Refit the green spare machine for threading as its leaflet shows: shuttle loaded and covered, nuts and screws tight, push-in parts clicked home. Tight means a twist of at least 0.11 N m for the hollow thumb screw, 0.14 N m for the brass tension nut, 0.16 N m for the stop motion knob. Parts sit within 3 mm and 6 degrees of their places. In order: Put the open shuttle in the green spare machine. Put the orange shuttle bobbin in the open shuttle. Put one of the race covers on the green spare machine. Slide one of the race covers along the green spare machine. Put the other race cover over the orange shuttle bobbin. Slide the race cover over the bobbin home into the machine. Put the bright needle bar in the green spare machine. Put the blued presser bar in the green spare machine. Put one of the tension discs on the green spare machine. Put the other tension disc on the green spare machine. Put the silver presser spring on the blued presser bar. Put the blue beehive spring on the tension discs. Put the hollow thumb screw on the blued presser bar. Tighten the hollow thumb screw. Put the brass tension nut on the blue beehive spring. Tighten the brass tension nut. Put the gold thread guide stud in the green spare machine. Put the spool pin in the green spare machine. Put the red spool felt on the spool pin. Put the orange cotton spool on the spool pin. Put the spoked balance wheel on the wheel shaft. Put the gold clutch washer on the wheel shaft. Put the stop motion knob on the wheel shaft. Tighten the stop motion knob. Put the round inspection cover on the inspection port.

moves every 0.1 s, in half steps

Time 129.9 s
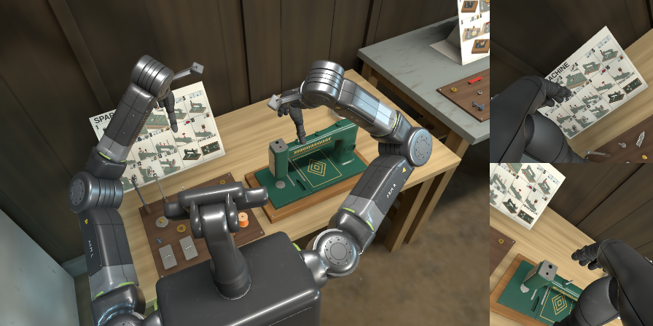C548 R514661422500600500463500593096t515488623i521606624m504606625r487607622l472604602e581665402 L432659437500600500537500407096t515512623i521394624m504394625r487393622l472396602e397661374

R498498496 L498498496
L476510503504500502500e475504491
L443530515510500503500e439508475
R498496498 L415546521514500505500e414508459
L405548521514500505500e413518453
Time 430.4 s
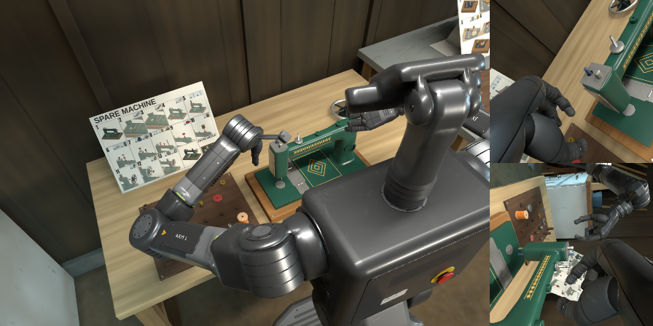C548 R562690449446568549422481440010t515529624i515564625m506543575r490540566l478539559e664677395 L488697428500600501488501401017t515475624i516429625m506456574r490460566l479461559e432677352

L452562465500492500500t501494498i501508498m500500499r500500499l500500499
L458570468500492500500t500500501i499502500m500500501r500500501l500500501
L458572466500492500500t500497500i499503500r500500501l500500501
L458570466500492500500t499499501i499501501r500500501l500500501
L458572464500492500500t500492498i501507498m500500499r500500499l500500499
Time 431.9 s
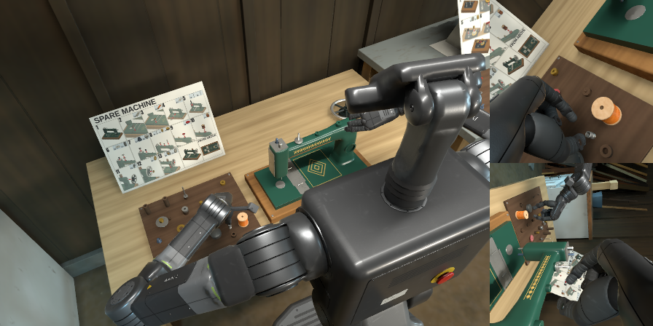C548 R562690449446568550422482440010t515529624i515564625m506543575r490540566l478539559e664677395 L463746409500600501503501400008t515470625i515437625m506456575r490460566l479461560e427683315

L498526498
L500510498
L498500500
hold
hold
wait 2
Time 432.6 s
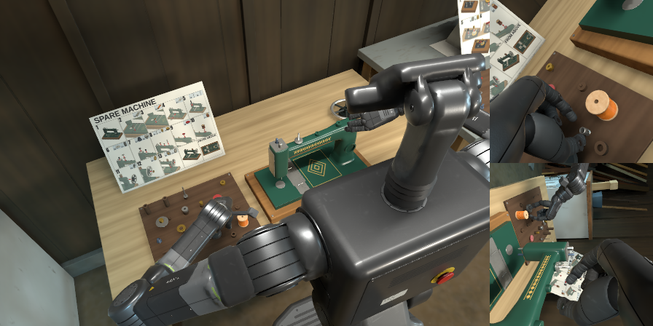C548 R562690449446568550422482440010t515529624i515564625m506543575r490540566l478539559e664677395 L463750409500600501503501400009t515471624i515436625m506456575r490460566l479461560e428685315

L500498504
hold
hold
hold
L496512498
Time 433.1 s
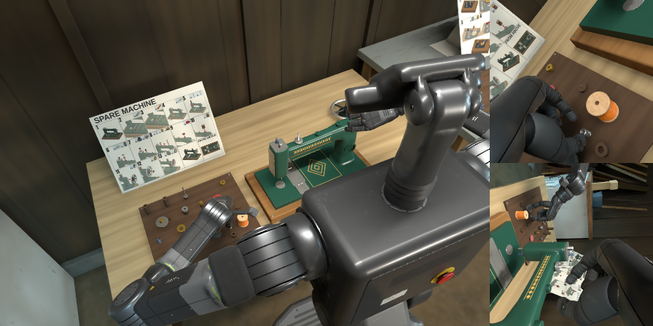C548 R562690449446568550422482440010t515529624i515564625m506543575r490540566l478539559e664677395 L463750409500600501503501400009t515471624i515436625m506456575r490460566l479461560e428685316

L496524498
L496524498
L498516500
L500514500
L500514500
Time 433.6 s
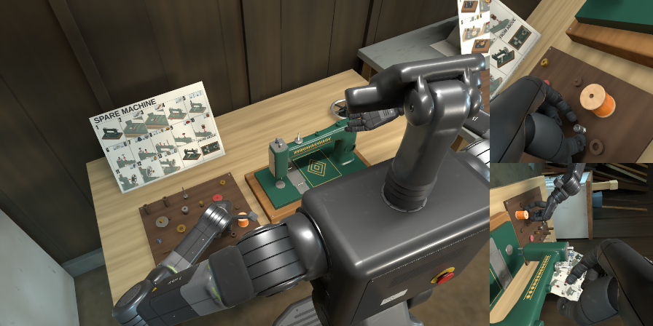C548 R562690449446568550422482440010t515529624i515564625m506543575r490540566l478539559e664677395 L463755409500600501503501400009t515471624i515436625m506456575r490460566l479461560e430687315

L500508500
hold
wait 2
Lt500495500i500504500
hold
Lt500495500i500505500
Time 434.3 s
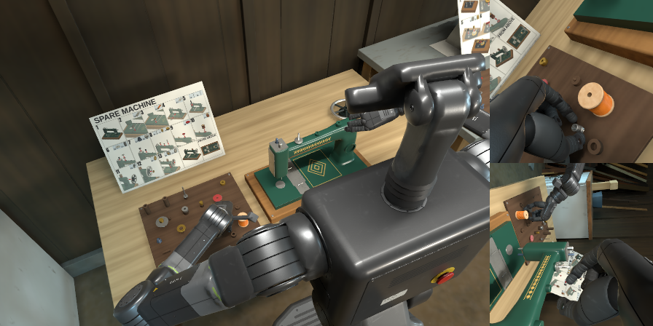C548 R562690449446568550422482440010t515529624i515564625m506543575r490540566l478539559e664677395 L463756409500600501503501400004t515467625i515439625m506457574r490460566l479461560e430687315

hold
Lt500495499i501504499m500500499r500500499l500500499
Lt500492498i501507498m500500497r500500497l501500497
hold
Lt501495498m500500497r500500497
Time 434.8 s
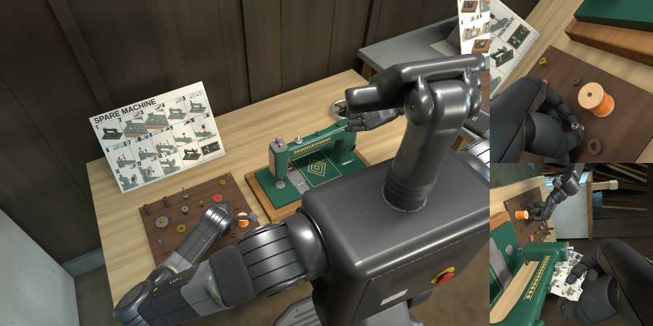C548 R562690449446568550422482440010t515529624i515564625m506543575r490540566l478539559e664677395 L463756409500600501503501400000t515464624i516442625m506456572r490460564l479461557e430687315

Lt501495498m500500497r500500497l500500498
Lm500500497l500500498
Lm500500497r500500497l500500498
hold
Lm500500497r500499498l500499498
L498498500
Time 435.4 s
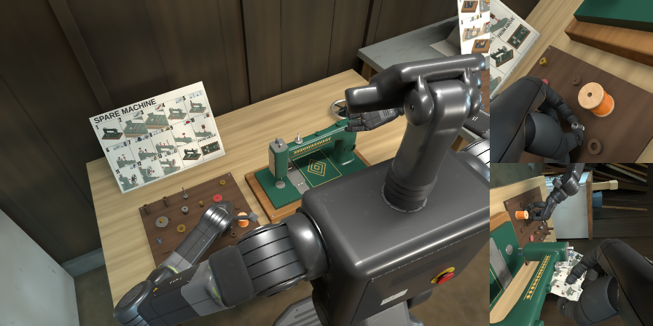C548 R562690449446568550422482440010t515529624i515564625m506543575r490540566l478539559e664677395 L463756409500600501503501400000t515464624i516443625m507456567r490460559l479460554e430687315

L500492500
L500488500r500498499l500499499
L500486500
L498480502
L498466504
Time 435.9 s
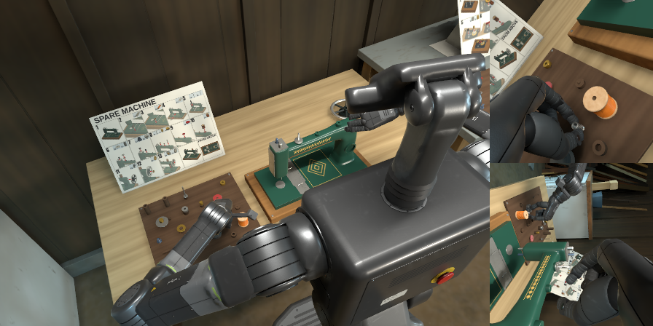C548 R562690449446568550422482440010t515529624i515564625m506543575r490540566l478539559e664677395 L463753409500600501503501400000t515464624i516443625m507456566r490458558l478459553e429686315

L498454504
L498452502
L504446508500504500500
L517434519500514500500
L526426531500520500500
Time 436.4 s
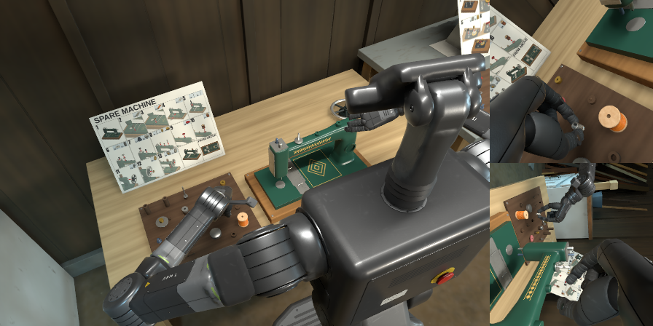C548 R562690449446568550422482440010t515529624i515564625m506543575r490540566l478539559e664677395 L464739411500600501499501400000t515464624i516443625m507456566r490458558l478459553e426681317

L528424535498522500500
L528424535498522500500
L526422535500522500500
L528422535500522500500e493478552
L530422534500522500500
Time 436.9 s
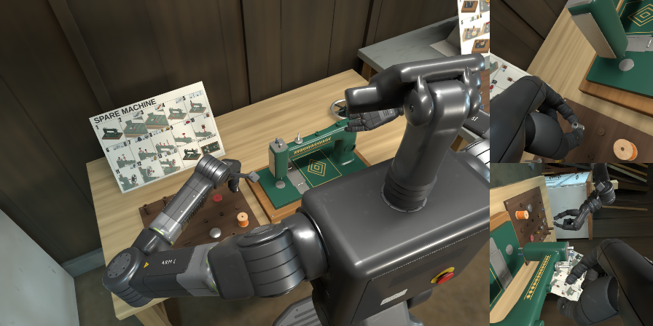C548 R562690449446568550422482440010t515529624i515564625m506543575r490540566l478539559e664677395 L471720421500600501479501402000t515464624i516443625m507456566r490458558l478459553e424677330

L534428534500520500500
L538434536500520498500
L542440538500520498500
L544442540500520500500
L544444538500518500500
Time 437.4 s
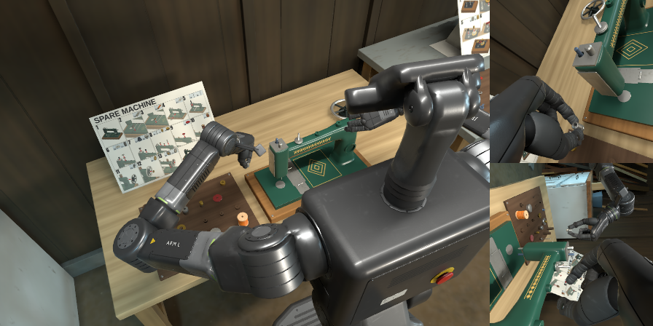C548 R562690449446568550422482440010t515529624i515564625m506543575r490540566l478539559e664677396 L482703430500600500462500408000t515464624i516443625m507456566r490458558l478459553e427673346

L544444538500518500500
L544442536500520500500
L544442536500520500500
L542452534502518498500
L542474532502516498500
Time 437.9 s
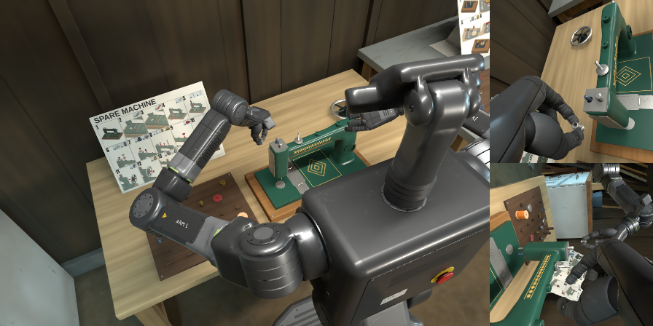C548 R562690449446568549422481440010t515529624i515564625m506543575r490540566l478539559e664677395 L494688441501600500445501416000t515464624i516443625m507456566r490458558l478459553e434668363

L540490530500514500500
L540496530500514500500t502495499
L533498526502510500500
L525504517502506500500
L516508507t501496499i501504499
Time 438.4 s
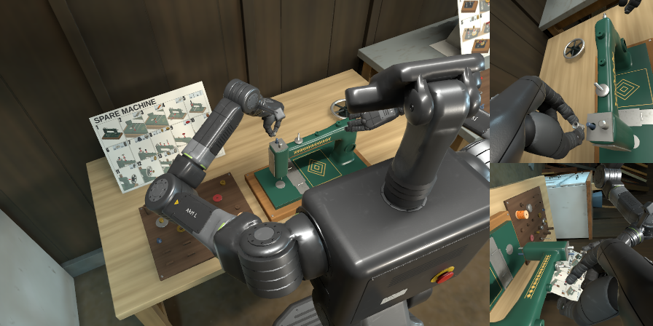C548 R562691449446568549422481440010t515529624i515564625m506543575r490540566l478539559e664677395 L503689448500600500438500422000t516464624i516443625m507456566r490458558l478459553e441667372

L514510503t500497499i500503499r499501501l500500501
L512508501m500500501
Lr500501502l501501502
Lm500500502
hold
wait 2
